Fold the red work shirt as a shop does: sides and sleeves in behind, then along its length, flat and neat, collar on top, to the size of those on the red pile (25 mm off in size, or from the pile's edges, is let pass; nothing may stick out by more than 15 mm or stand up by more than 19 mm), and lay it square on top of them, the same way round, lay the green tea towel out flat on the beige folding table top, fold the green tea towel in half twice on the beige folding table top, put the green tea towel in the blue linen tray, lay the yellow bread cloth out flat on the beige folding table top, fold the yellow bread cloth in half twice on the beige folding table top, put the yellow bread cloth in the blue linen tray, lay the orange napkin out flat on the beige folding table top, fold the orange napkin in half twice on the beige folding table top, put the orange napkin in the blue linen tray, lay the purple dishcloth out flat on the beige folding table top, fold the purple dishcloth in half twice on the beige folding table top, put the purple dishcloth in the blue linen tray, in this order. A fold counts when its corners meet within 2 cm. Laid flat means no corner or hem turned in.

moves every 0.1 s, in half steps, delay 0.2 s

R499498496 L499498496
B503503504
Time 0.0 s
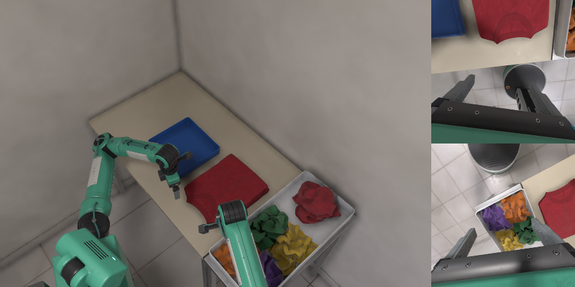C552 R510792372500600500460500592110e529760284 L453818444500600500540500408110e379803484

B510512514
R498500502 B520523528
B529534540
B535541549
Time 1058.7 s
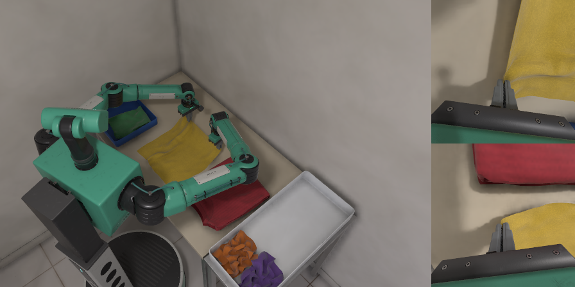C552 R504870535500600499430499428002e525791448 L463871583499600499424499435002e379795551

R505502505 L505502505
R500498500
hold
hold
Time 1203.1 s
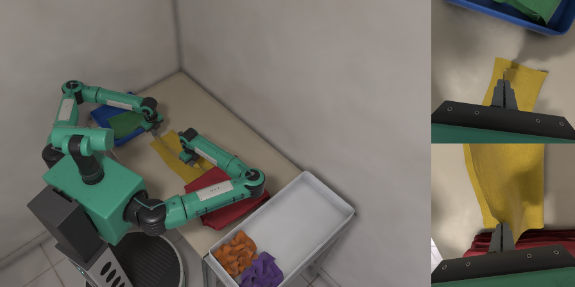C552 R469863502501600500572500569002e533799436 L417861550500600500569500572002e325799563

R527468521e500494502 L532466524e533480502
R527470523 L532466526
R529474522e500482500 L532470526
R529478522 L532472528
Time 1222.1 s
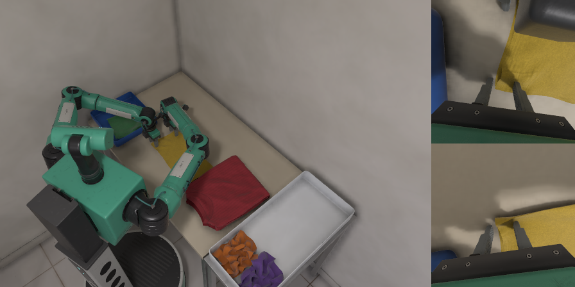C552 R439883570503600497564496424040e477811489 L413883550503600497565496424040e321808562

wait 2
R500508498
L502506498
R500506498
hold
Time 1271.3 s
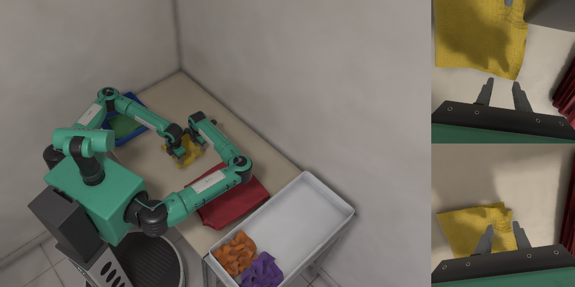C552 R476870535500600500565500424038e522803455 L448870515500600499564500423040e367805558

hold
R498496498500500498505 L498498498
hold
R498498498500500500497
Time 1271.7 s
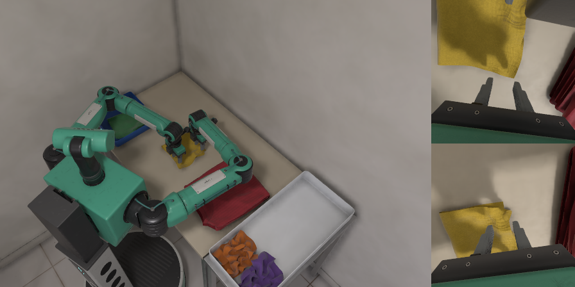C552 R476868535499600499565500424038e522802455 L448869514500600499564500423040e367804558

hold
hold
hold
R500502498 L502502498
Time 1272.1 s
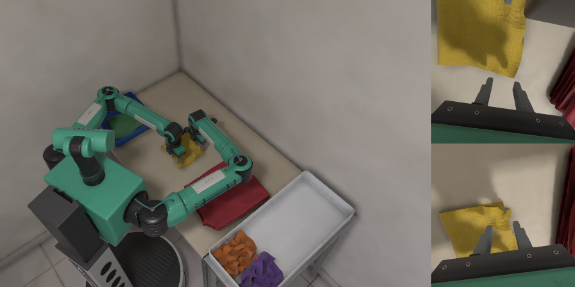C552 R476868535500600499565500424040e522802455 L448869514500600499564500423040e367804558

R501506496 L504506497502500500503
R503514495 L507512495502500502500
R505520493500500500497 L511518494502500502497
R507526493502500500507 L513522492502500502500
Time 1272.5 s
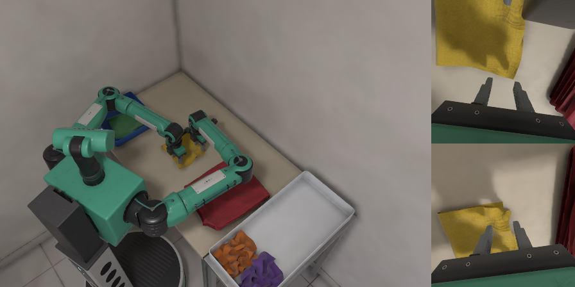C552 R476870534500600499565500424040e522803454 L449870514499600500564501423043e368805558

R509528493 L515526492
R509530493 L515528492502500502500
R507528495 L511528494
R504526497 L507528495
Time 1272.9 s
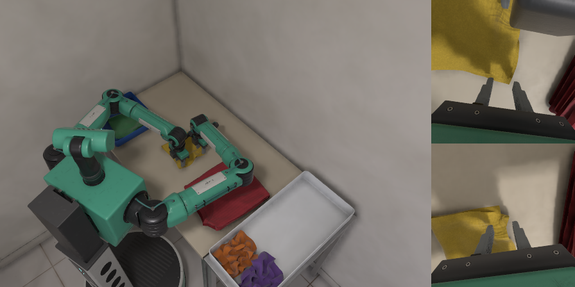C552 R478875533500600500565500424037e523805453 L452875513498600501564502423039e372807556

R502522498 L504524497
R498516498500500500503 L500516500
R498508498 L498510500
R498502498500500500496
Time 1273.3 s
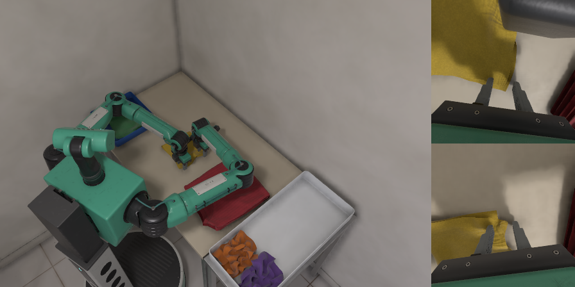C552 R479881533500600500565500424039e523808452 L454881512497600502564503423039e374810555

hold
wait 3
R498500498 L498502498
R498504498 L498506498
R498510498 L498508498
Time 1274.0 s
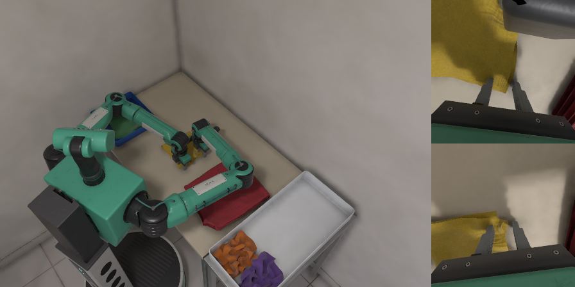C552 R479882533500600500565500424036e523809452 L454882512498600502564503423039e374811555

R498510498 L498508498
R500512498 L498510498
L498510500500500500500
hold
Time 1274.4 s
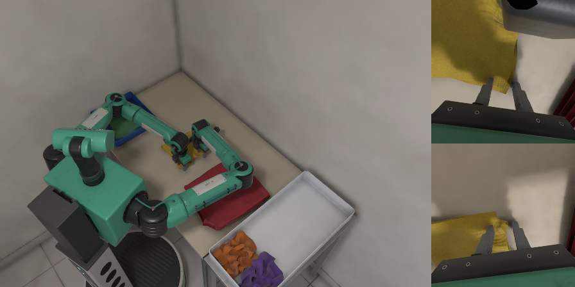C552 R479883533500600501565501424036e523810452 L454883512498600502564503423039e374811555

hold
hold
hold
R500510498
L498508498
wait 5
R498510498497502496500
R498510498495502497496 L498508500500498500496
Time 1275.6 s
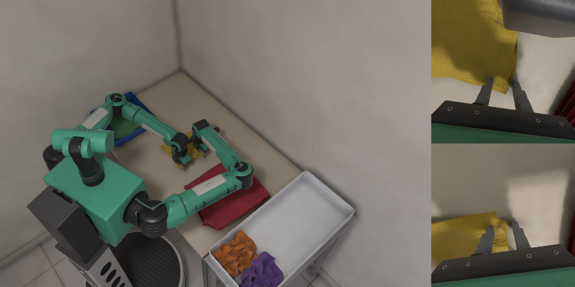C552 R479883533499600501565501424036e523810452 L454883512497600503564504423039e375811555

R498510500 L496510503
R496510501498500498492 L496508503498500500495
R496510501 L494508503
R496510501498500498496 L494508503500500500496
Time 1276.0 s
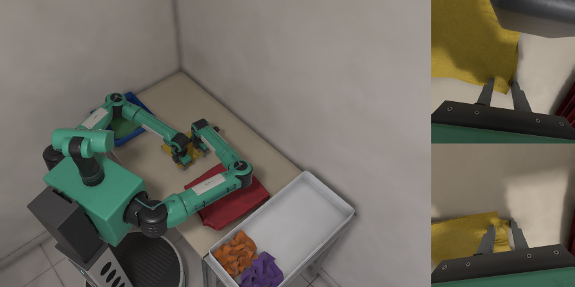C552 R479882533500600500564500423028e523810453 L453883513497600504565505424030e375811555

R496510503
R496510503498500500497 L494510503500500502496
R496510503 L493508505500500502500
R496510501500500498495 L495508505500500502496
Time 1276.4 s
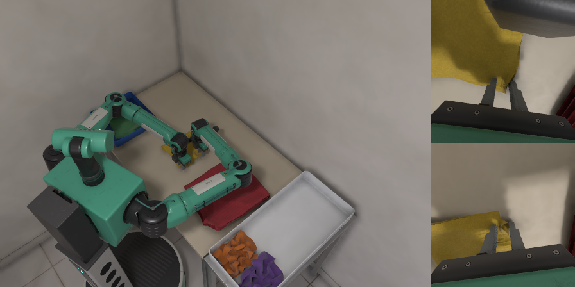C552 R478882534501600499564499423021e522810454 L453883513497600504565505424022e374811555

R494510503 L495508505502500502500
R494510503500500500495 L495510505502500502495
R494510503 L493508505503500504500
R494510503498500500495 L493508505503500504496
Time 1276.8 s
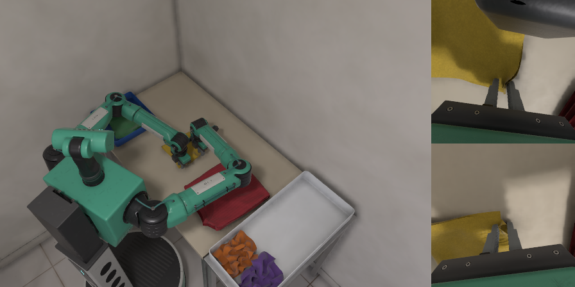C552 R478882534501600500564499423014e521810455 L452883514495600506564507424013e375810555

R494510503 L495508505
R494510503500498500493 L493508505500500502497
R494510503 L493508505
R494512501500500500495 L495508505
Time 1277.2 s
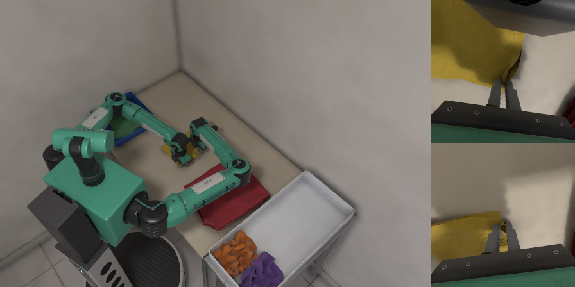C552 R477882535500600499564499423011e521810456 L452883515494600507564509424005e375810555

R496512501498500498495 L495508505
R498510498498500498495
hold
hold
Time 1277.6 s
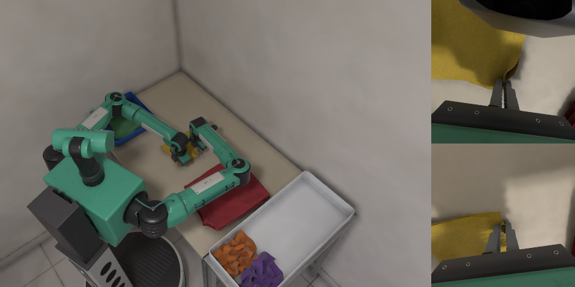C552 R477882536501600499564499424010e520810456 L451883515493600507564510424005e375810555

hold
L496510501
hold
hold
L496508501
hold
hold
R498510498
L496510503
hold
L496508501
hold
hold
L496510501
hold
hold
L496508501
hold
hold
L496510501
hold
hold
L496508501
hold
hold
L496510501
hold
hold
L496508501
hold
hold
L496510501
hold
hold
hold
L496508501
hold
hold
L496510501
hold
hold
L496508501
hold
hold
L496510501
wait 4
R498508498 L496506503
R498504500 L496500503
R496494501 L494492503
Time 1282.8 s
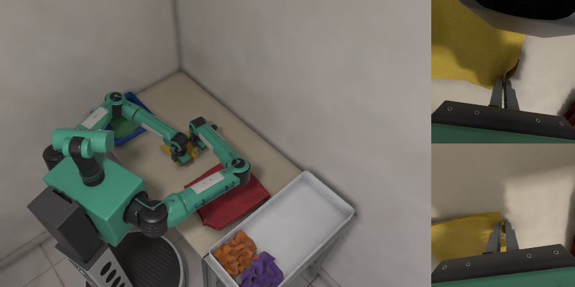C552 R477882536501600499564499423010e520810456 L451883515493600507564510424005e375810555

R496484501500500500500 L494480503500500500495
R494474501 L494470503500500498500
R494468501 L494464503497500496500
R491466505 L492464503495502495500
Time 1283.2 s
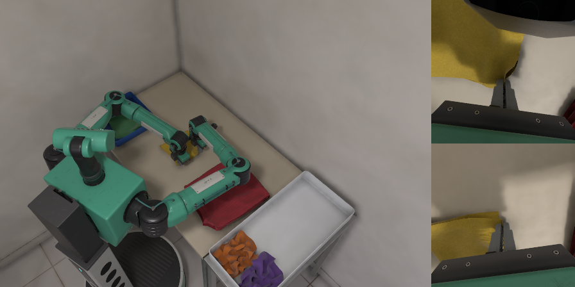C552 R476879536501600499564499423002e520808457 L450880516494600507564509424002e373808556

R491464507 L493464507493502493500
R493468507500500502500 L493468507493500493500
R493472505 L493472505493500495500
R494482503 L494482503
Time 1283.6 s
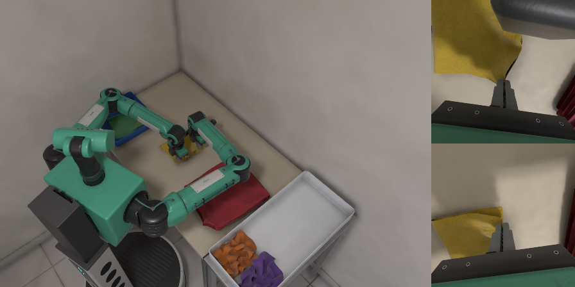C552 R475873537501600499564499423002e520806457 L449873518497600503564504423002e369806557

R496486501 L496488503498500498500
hold
hold
hold
